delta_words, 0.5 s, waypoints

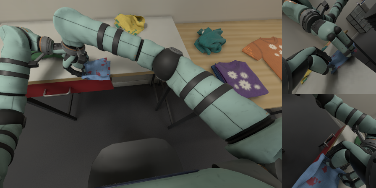R -237 372 273, 21 98 3, -97 21 -12, 4, tips 13 33 103, 17 49 105, 3 49 104. L -248 371 341, 45 89 6, -89 45 -11, 5, tips 15 -33 103, 18 -50 105, 3 -51 105. Base. Head -8 50. Camera 1245, 3 90 44, 100 -4 0

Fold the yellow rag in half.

R left 3 up 5 near 1 tipleft 1 open 17t500489501i500508500m501508501 L left 3 up 5 tipaway 0 open 18t498511501i500493500m500493500 B500500500
